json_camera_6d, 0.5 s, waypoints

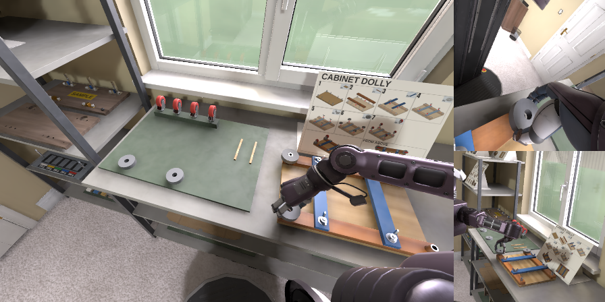R 174 162 507, 0 66 75, -96 20 -17, 52, tips 13 7 105, 20 72 105, 5 72 105, -9 36 47, -18 35 43. Base. Head -15 49. Camera 560, 0 -66 -75
{"arm": {"position": [0.174, 0.162, 0.507], "rotation": [0.264, 0.726, -0.635, -0.965, 0.201, -0.171], "gripper": 0.052, "thumb": [0.013, 0.007, 0.105], "index": [0.020, 0.072, 0.105], "middle": [0.005, 0.072, 0.105], "ring": [-0.009, 0.036, 0.047], "little": [-0.018, 0.035, 0.043]}, "base": [0.000, 0.000, 0.000], "head": [-0.261, 0.854]}

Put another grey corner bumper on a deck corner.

{"arm": {"position": [0.173, 0.168, 0.513], "rotation": [0.263, 0.726, -0.635, -0.965, 0.201, -0.170], "gripper": 0.038, "thumb": [0.014, 0.032, 0.101], "index": [0.019, 0.058, 0.104], "middle": [0.005, 0.060, 0.103], "ring": [-0.009, 0.036, 0.047], "little": [-0.018, 0.035, 0.043]}, "base": [0.000, 0.000, 0.000], "head": [-0.259, 0.854]}
